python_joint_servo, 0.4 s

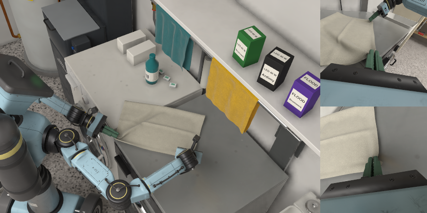R joints 92 128 -86 86 118 -64 -48, 181 -737 32, 67 -1 -74, -2 -100 0, 4. L joints 76 -20 -93 93 -140 23 39, 188 -382 38, -13 -95 -28, -99 14 -1, 3. Torso joints 116. Camera -727 -746 1422, 63 11 -77, 21 -98 3
right.servo_j([1.600, 2.238, -1.503, 1.493, 2.062, -1.122, -0.832])
right.gripper.move(0.004)
left.servo_j([1.335, -0.346, -1.628, 1.619, -2.451, 0.409, 0.686])
left.gripper.move(0.003)
torso.move(0.116)

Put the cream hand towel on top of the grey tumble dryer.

right.servo_j([1.585, 2.375, -1.473, 1.612, 2.055, -1.118, -0.771])
right.gripper.move(0.005)
left.servo_j([1.392, -0.318, -1.650, 1.679, -2.402, 0.361, 0.689])
left.gripper.move(0.004)
